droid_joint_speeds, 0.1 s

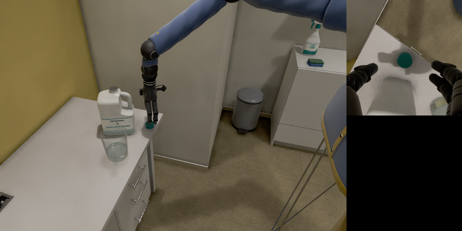R joints 93 35 -126 79 -53 7 14, 879 -334 91, 5 2 -100, -53 84 -1, 111, tips 0 -67 177, 15 66 178, -15 66 178. Torso joints 826. Camera 462 630 923, 22 -74 -63, -96 -29 0

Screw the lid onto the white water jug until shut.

[-0.18, -0.10, 0.02, -0.25, 0.05, 0.10, -0.09, 0.36, 0.000, 0.011, 0.000, 0.000, -0.052, 0.000, 0.000, -0.052, 0.000, 0.000]
